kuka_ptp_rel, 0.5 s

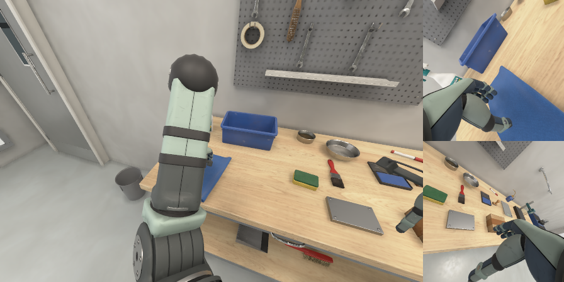R joints 140 -7 67 74 70 -20 -9, 529 56 267, 0 0 -100, 100 0 0, 81, tips 13 -10 103, 18 89 104, 3 90 105, -11 90 102. L joints 154 26 -70 125 -34 12 -27, 293 556 65, 0 1 -100, -80 -60 -1, 51, tips 12 -7 105, 18 -70 106, 3 -71 105, -10 -71 103. Torso joints 736. Camera 91 82 583, 35 72 -60, 90 -43 0

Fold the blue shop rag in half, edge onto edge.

R: PTP_REL {A1 0.00, A2 -0.19, A3 -0.03, A4 -0.21, A5 0.03, A6 -0.08, A7 -0.04}
L: PTP_REL {A1 -1.99, A2 3.51, A3 1.89, A4 -0.56, A5 0.29, A6 3.24, A7 -1.16}
L: GRIP(49.4)
L: SET_thumb({thumb_x 0.0, thumb_y 0.6, thumb_z 0.1})
L: SET_index({index_x 0.0, index_y -3.4, index_z -0.2})
L: SET_middle({middle_x 0.0, middle_y -1.9, middle_z 0.0})
